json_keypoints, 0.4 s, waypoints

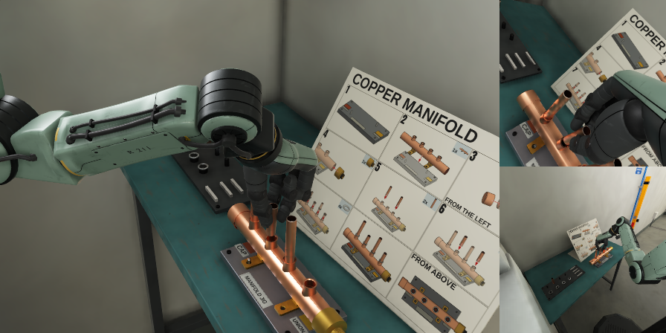R 365 -419 135, -1 1 -100, 100 -3 -1, 6, tips 20 42 149, 31 67 150, 8 66 151, -14 51 68. Base. Camera -189 -780 641, 68 49 -54, 59 -81 0
{"arm": {"points": [366.6, -420.7, 255.1, 352.5, -419.0, 135.2, 378.0, -419.7, 134.9], "thumb": [19.6, 42.0, 148.9], "index": [30.6, 67.3, 149.9], "middle": [7.9, 66.0, 150.6], "ring": [-13.5, 51.4, 67.6]}, "base": [0.0, 0.0, 0.000]}

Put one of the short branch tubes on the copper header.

{"arm": {"points": [364.1, -417.0, 253.1, 355.0, -418.5, 133.0, 375.0, -419.1, 133.2], "thumb": [18.8, 47.8, 147.4], "index": [30.7, 65.5, 149.0], "middle": [7.7, 62.0, 148.7], "ring": [-13.5, 50.5, 68.2]}, "base": [-0.2, 0.0, 0.000]}
